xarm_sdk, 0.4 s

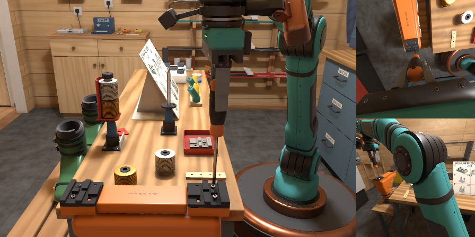R 831 -175 1119, 0 2 -100, -91 -42 -1, 31. Camera 1338 -55 1292, -87 -33 -37, -36 93 1
arm.set_servo_cartesian([830.6, -174.7, 1119.2, -179.4, 1.1, -65.2])
arm.set_gripper_position(241)

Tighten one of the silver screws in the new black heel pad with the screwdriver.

arm.set_servo_cartesian([830.4, -175.0, 1112.4, -179.8, 0.7, -56.8])
arm.set_gripper_position(166)
